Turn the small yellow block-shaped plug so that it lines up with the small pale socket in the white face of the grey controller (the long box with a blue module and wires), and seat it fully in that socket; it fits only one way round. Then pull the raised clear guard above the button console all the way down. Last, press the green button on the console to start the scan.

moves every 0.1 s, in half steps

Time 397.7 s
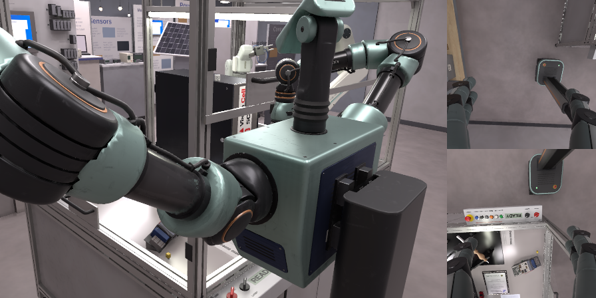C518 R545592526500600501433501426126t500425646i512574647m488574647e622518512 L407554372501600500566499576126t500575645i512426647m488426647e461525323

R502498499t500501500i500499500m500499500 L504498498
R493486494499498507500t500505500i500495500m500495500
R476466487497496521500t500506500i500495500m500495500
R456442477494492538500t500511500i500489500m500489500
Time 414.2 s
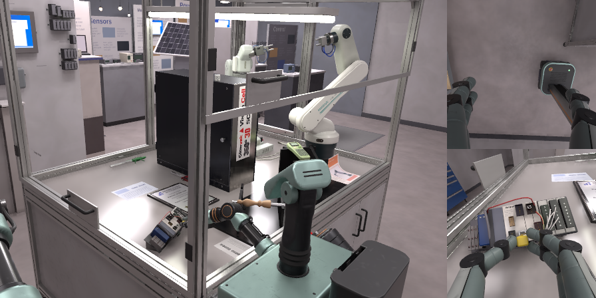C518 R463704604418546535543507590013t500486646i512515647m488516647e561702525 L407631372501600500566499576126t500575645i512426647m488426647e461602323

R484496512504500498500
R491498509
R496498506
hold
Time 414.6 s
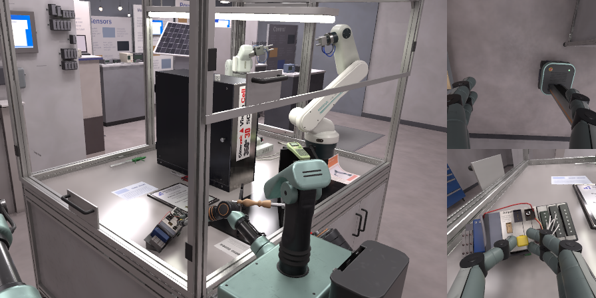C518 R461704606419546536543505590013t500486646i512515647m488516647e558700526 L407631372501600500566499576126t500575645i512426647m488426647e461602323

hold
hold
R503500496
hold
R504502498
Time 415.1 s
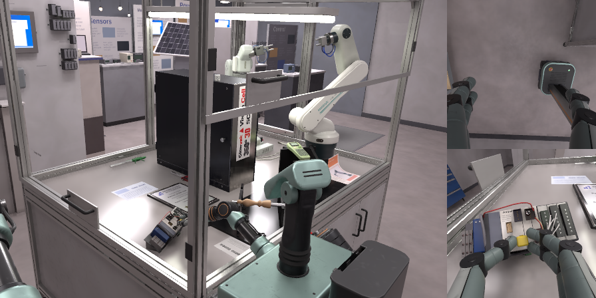C518 R461704606419546536543505590013t500486646i512515647m488516647e558700526 L407631372501600500566499576126t500575645i512426647m488426647e461602323

R504502498
hold
R503498501
R501496502
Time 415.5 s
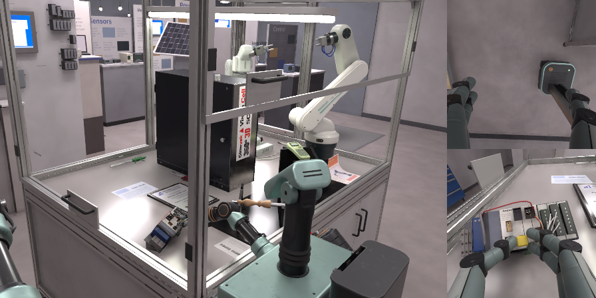C518 R461704606419546536543505590013t500486646i512515647m488516647e558700526 L407631372501600500566499576126t500575645i512426647m488426647e461602323

hold
R499496498
hold
R501500497
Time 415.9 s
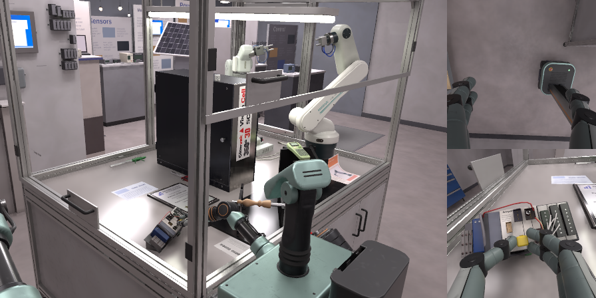C518 R460704606419546536543505590013t500486646i512515647m488516647e557700526 L407631372501600500566499576126t500575645i512426647m488426647e461602323

R503502496
R505502497
R504500500
R504498503
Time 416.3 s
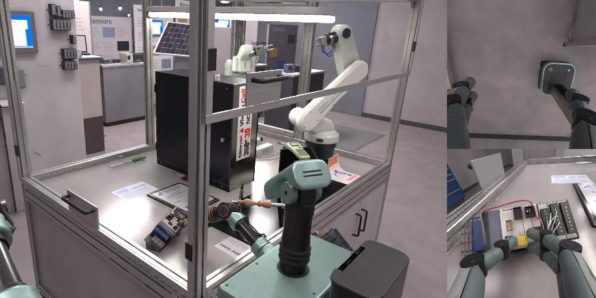C518 R461705606419546536543505590013t500486646i512515647m488516647e558700526 L407631372501600500566499576126t500575645i512426647m488426647e461602323

R502498504
R499496503
hold
R498498496
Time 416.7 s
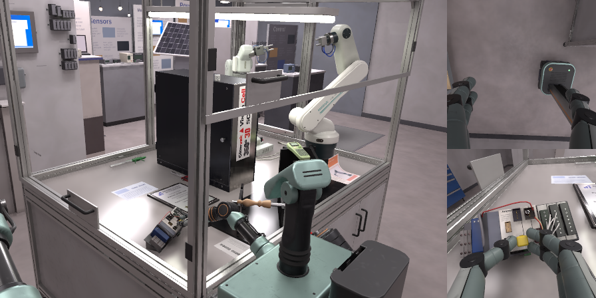C518 R460705606419546536543505590013t500486646i512515647m488516647e557700526 L407631372501600500566499576126t500575645i512426647m488426647e461602323

R500500496
R503500496
R504500498
R503500501
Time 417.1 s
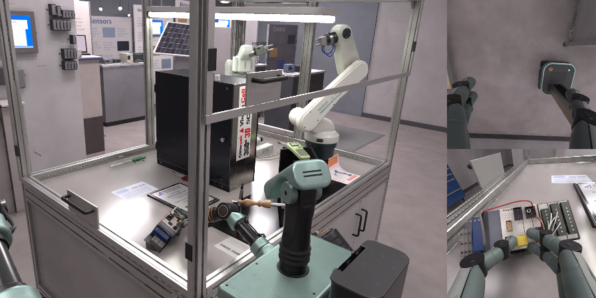C518 R460705606419546536543505590013t500486646i512515647m488516647e557700526 L407631372501600500566499576126t500575645i512426647m488426647e461602323

R501500502
R500500500
hold
R502500499
hold
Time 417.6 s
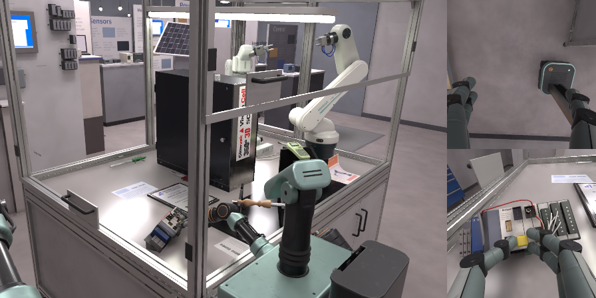C518 R460706606419546536543505590013t500486646i512515647m488516647e557700526 L407631372501600500566499576126t500575645i512426647m488426647e461602323

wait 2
R500496500
R498494501
hold
R502498499
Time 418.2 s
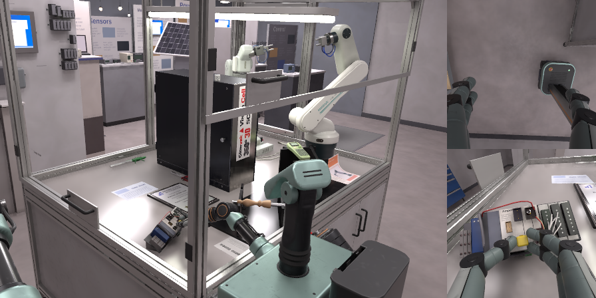C518 R460705606419546536543505590012t500486646i512515647m488515647e557700526 L407631372501600500566499576126t500575645i512426647m488426647e461602323

hold
R501498502
R499498503
R498498501
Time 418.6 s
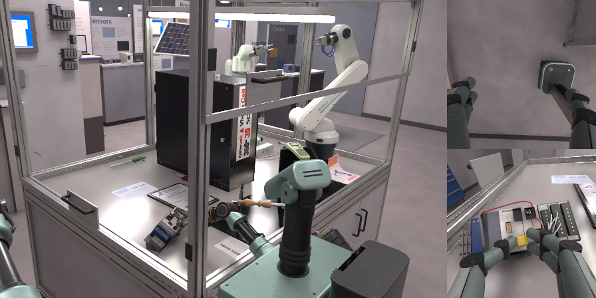C518 R460705607419546536543505590012t500486646i512515647m488515647e556700526 L407631372501600500566499576126t500575645i512426647m488426647e461602323

R497498499
hold
R499500498
R501500497
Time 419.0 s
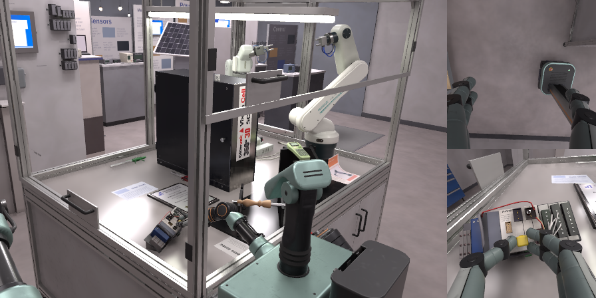C518 R460705606419546536543505590012t500486646i512515647m488515647e556700526 L407631372501600500566499576126t500575645i512426647m488426647e461602323

R502502499
hold
hold
R501500502
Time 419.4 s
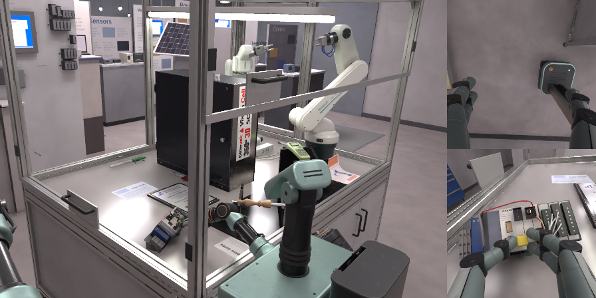C518 R460705606419546536543505590012t500486646i512515647m488515647e556700526 L407631372501600500566499576126t500575645i512426647m488426647e461602323

R499498503
R496498502
R497498499
hold
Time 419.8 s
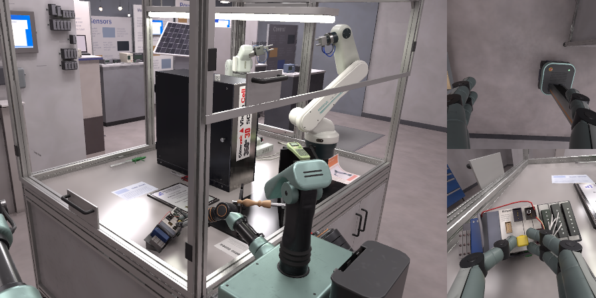C518 R459705606419546536543505590012t500486646i512515647m488515647e556700526 L407631372501600500566499576126t500575645i512426647m488426647e461602323

R499500498
R501500497
R500500500
hold
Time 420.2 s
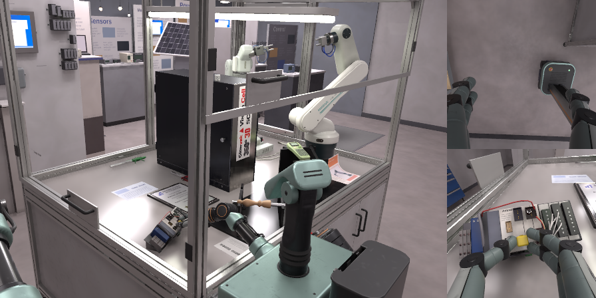C518 R459706606419546536543505590012t500486646i512515647m488515647e556700526 L407631372501600500566499576126t500575645i512426647m488426647e461602323

R498502501
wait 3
R500500500
R502498499t500503499m500497499
Rt500501500i500499500m500499500
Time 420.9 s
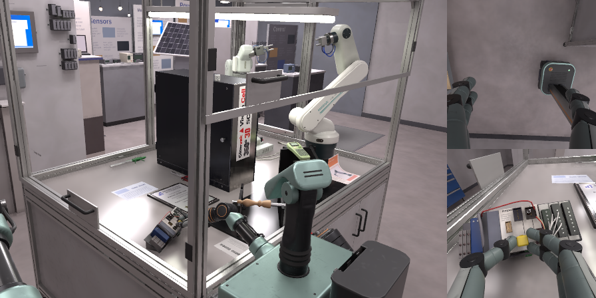C518 R459706606419546536543505590012t500486646i512515647m488515647e556700526 L407631372501600500566499576126t500575645i512426647m488426647e461602323

Rt500499500i500501500m500501500
Rt500498500i500502500m500502500
R500498500t500497500i500503500m500503500
hold
hold
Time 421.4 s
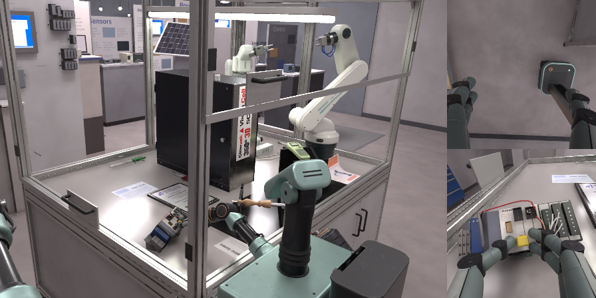C518 R459706607419546536543505590018t500483646i512518647m488518647e556700526 L407631372501600500566499576126t500575645i512426647m488426647e461602323

Rt500499500m500500499
Rm500499500
Ri500499500
Ri500499499
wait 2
R506494499t500498500i500502500m500502500
R508488498m500501500
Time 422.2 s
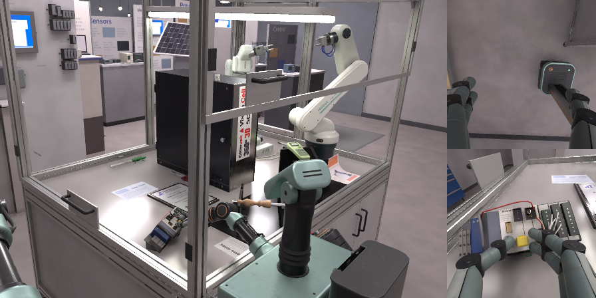C518 R460705607419546536543505590020t500481646i512518646m488519647e556700526 L407631372501600500566499576126t500575645i512426647m488426647e461602323

R514482496
R517476494501500502500t500501500i500499500m500499500
R514476491502500508500
R507478490503498512500t500503500i500497500m500497500
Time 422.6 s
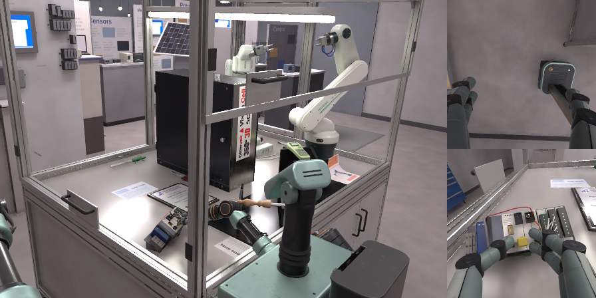C518 R462701606418544536543505590020t500481646i512518647m488518647e559700526 L407631372501600500566499576126t500575645i512426647m488426647e461602323

R499486489504500518500t500504499m500496499
R496490491504500522500t500501500m500498500
R493494490504500522500
R494494492504500518500
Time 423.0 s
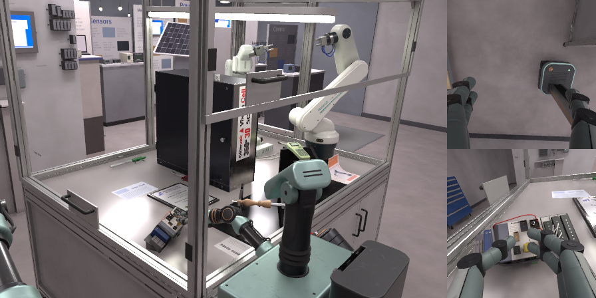C518 R461699603412529537541509591016t500483646i512516647m488516647e563703524 L407631372501600500566499576126t500575645i512426647m488426647e461602323

R495498494503500512500
hold
R501498497502500504500
hold
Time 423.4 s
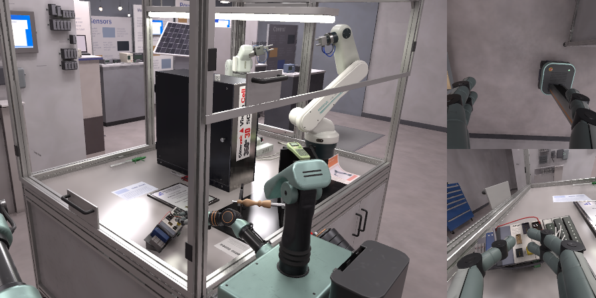C518 R460699603411525538541509591016t500483646i512516647m488516647e563705523 L407631372501600500566499576126t500575645i512426647m488426647e461602323

R502498499
hold
hold
R500502500
R498504501
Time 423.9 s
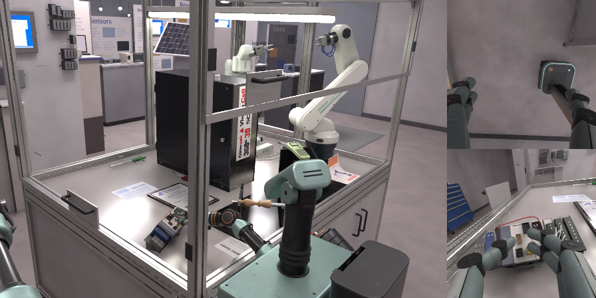C518 R460699603411525538541509591016t500483646i512516647m488516647e563705523 L407631372501600500566499576126t500575645i512426647m488426647e461602323

R497508504
R495510504
R497512504m500501500
R497514504
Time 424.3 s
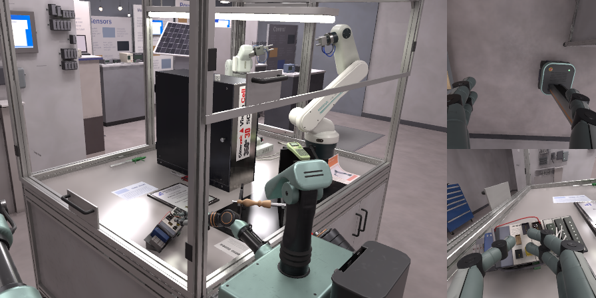C518 R459700603411524538541509591015t500483646i512516647m488513645e562704523 L407631372501600501566499576126t500575645i512426647m488426647e461602323

Rm500504501
hold
Rm500507503
Rm500508503
Rm500509503
R502514504m500510504
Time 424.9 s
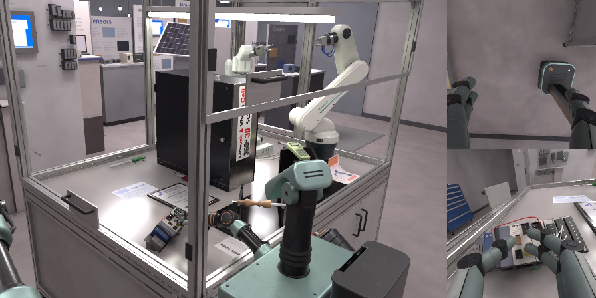C518 R458700604411524538541509591014t500483646i512516647m488512645e561704523 L407631372501600501566499576126t500575645i512426647m488426647e461602323

R501516506m500511504
R501518506m500511504
R498520505m500511504
Rm500509503
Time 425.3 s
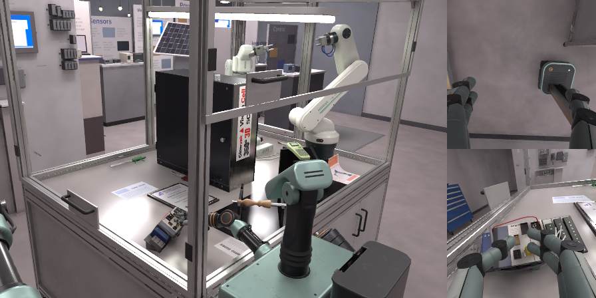C518 R458700604411524538541509591016t500483646i512516647m488515646e561704523 L407631372501600501566499576126t500575645i512426647m488426647e461602323

R499518503
hold
Rm500510503
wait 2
R498520501
R500522500
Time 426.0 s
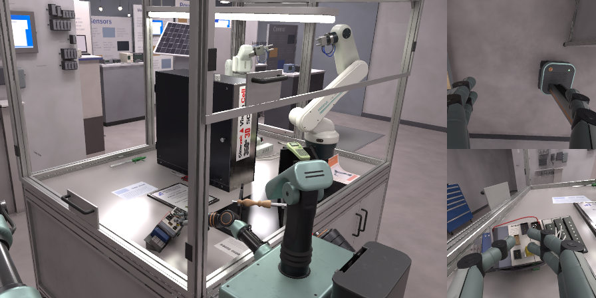C518 R458700604411524538541508591016t500483646i512516647m488516646e561704523 L407631371501600501566499576126t500575645i512426647m488426647e461602323

R498524501
R498526501
R496526502m500510504
hold
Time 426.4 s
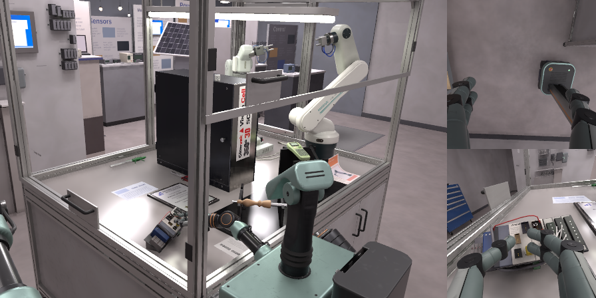C518 R458701604411523538541508591016t500483646i512516647m488515646e561705522 L407631371501600501566499576126t500575645i512426647m488426647e461602323

hold
R495526504m500512504
R495528504
R496530502
R496534502m500513505
hold
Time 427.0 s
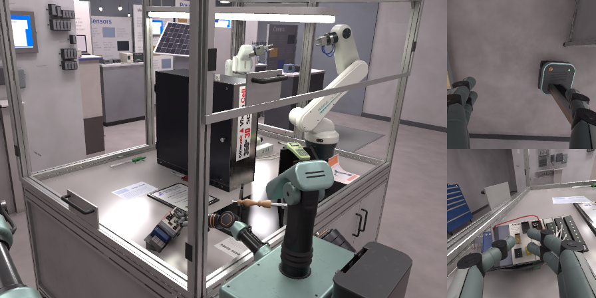C518 R459701604411523539541508591016t500483646i512516647m488515646e561705522 L407631371501600501566499576126t500575645i512426647m488426647e461602323

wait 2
Rm500513504
hold
R495530504
R497524504
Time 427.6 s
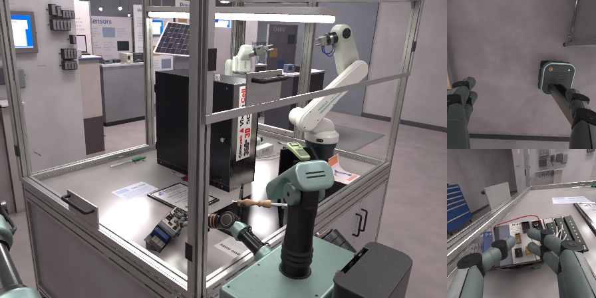C518 R459701603411523539541508591016t500483646i512516647m488516646e561705522 L407631371501600501566499576126t500575645i512426647m488426647e461602323

R499514503m500513505
R504504500t500497500i500503500m500516504
R518492496m500516504
R534484493497502499500t500497500i500503500m500516503
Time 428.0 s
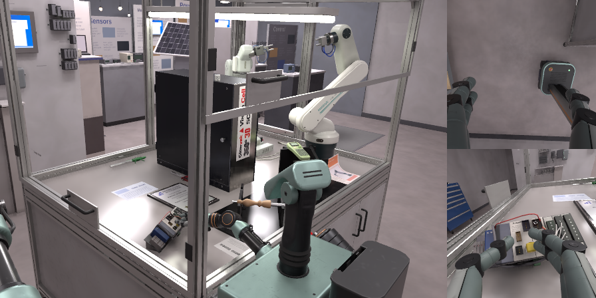C518 R460700603411525538541509591024t500481646i512518647m488526650e563705522 L406631372501600500565499576126t500575645i512426647m488426647e462602323

R556478487498508501500t500496500i500504500m500506499
R576482478500510500500m500495497
R582488477500512500500t500497500i500503500m500492497
R578492479500512500500i500502500m500493498
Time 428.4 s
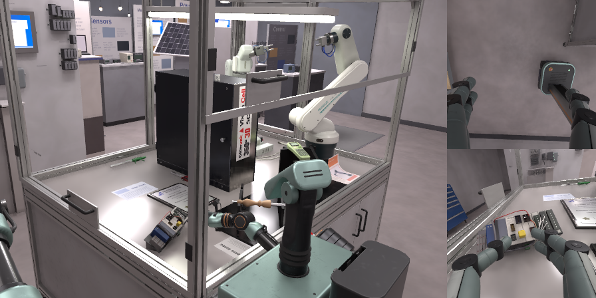C518 R476697599414526545549509587030t500477646i512522647m488526648e579707521 L407631372501600501566499576126t500575645i512426647m488426647e462602323

R560496483500508500500
R541496488501504502500m500498499
R521498492
hold
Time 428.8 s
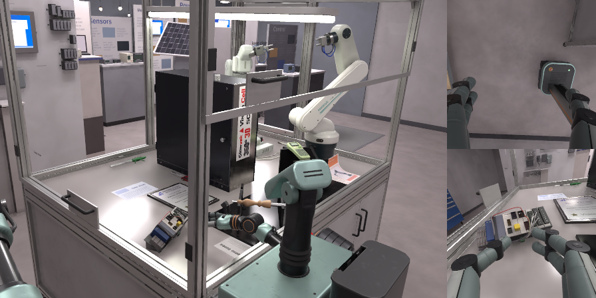C518 R483697597416525548551510585030t500476646i512523647m488523647e591706521 L407631372501600500566499576126t500575645i512426647m488426647e462602323

hold
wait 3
R502498499500502500500
hold
hold
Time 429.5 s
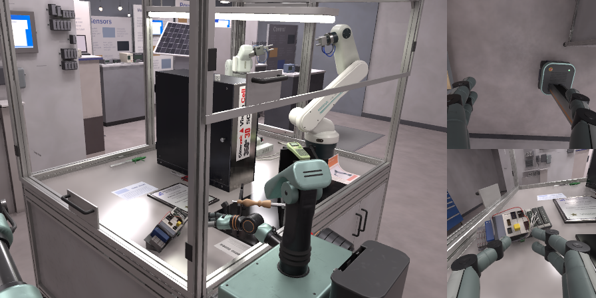C518 R483697597416525548552510585029t500476646i512523647m488523647e591706521 L407631372501600500566499576126t500575645i512426647m488426647e461602323

hold
R504482498509500491500t500499500i500501500m500501500
R507460497522500481500t500498500i500502500m500502500
R515432495536504472500
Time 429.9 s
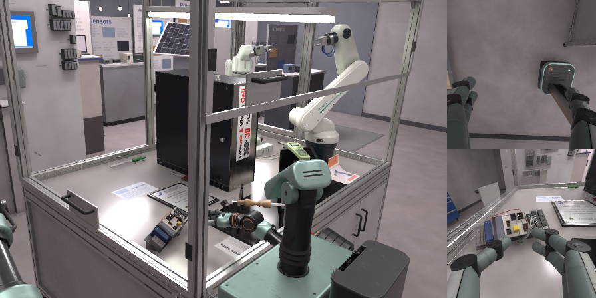C518 R483693597418527550552500585031t500475646i512523647m488523647e591705522 L407631372501600500566499576126t500575645i512426647m488426647e461602323

R522410494546510465500
R533394495547518464500i500501500m500501500
R545384497548524466500t500499500i500501500m500501500
R557384495546530472500i500501500m500501500
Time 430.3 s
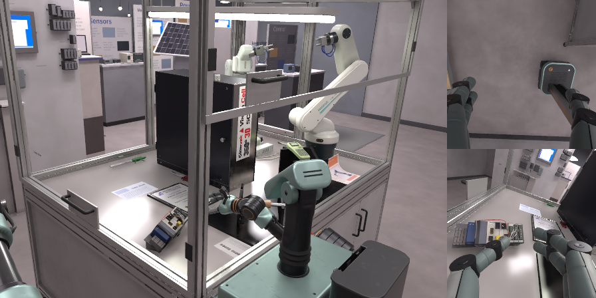C518 R490673596431526568556460573034t500474646i512525647m488525647e590701526 L407631372501600500566499576126t500575645i512426647m488426647e461602323

R565386494544534477500t500498500i500502500m500502500
R573390490540536481500
R575396487536536487500
R579398480533536491500i500501500m500501500
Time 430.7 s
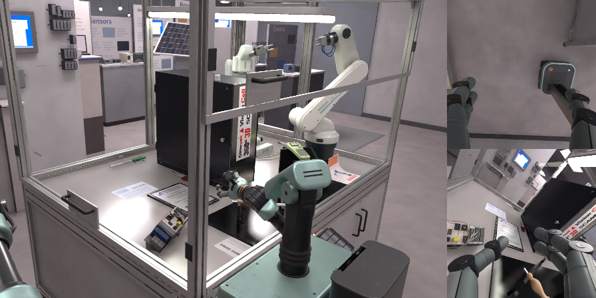C518 R505650595453512588563434542037t500472646i512527647m488527647e589698530 L407631372501600500566499576126t500575645i512426647m488426647e461602323

R582402477532536494500t500499500i500501500m500501500
R585406473531536496500i500501500m500501500
R588406470530536499500
R585410469529534502500
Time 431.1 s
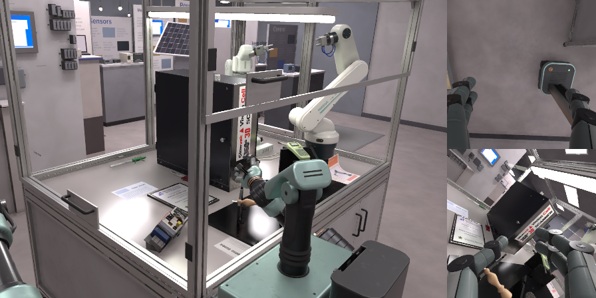C518 R522629590477492597567426510039t500471646i512528647m488528647e590693533 L407631372501600500566499576126t500575645i512426647m488426647e461602323

R584408467530534503500
R581406464531532505500
R581402462531532505500
R577404457531528505500
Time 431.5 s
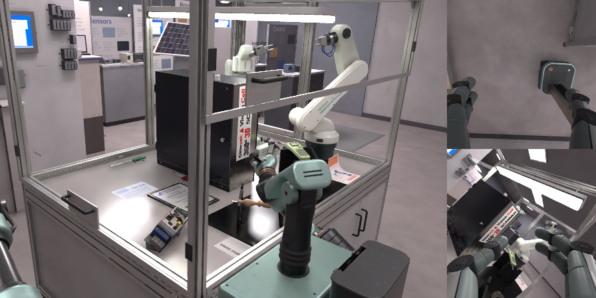C518 R540609582500470595568430478039t500471646i512528647m488528647e591687537 L407631372501600500566499576126t500575645i512426647m488426647e461602323

R573402453533526504500
R564396448537520503500
R551390445538516502500
R538390440542510500500
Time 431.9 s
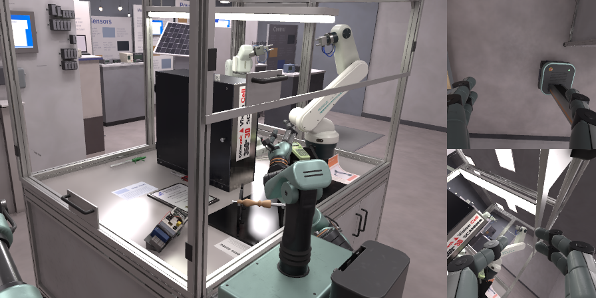C518 R553587572514447584564440452039t500471646i512528647m488528647e595677541 L407631372501600500566499576126t500575645i512426647m488426647e461602323

R526390437543504497500
R508394437546498489500
R490402441545492483500
R474420450537488480500
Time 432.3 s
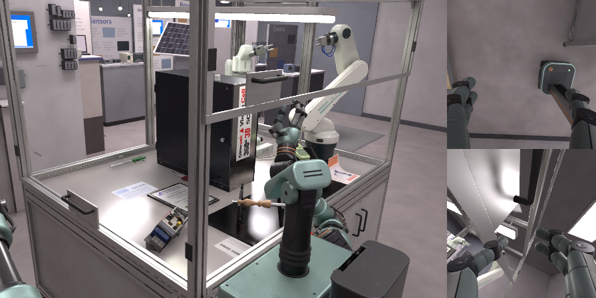C518 R555567560512426566561453436039t500471646i512528647m488528647e599668543 L407631372501600500566499576126t500575645i512426647m488426647e461602323

R469442462528486480500
R470464474519488484500
R482478484512492488500
R492490493506494493500
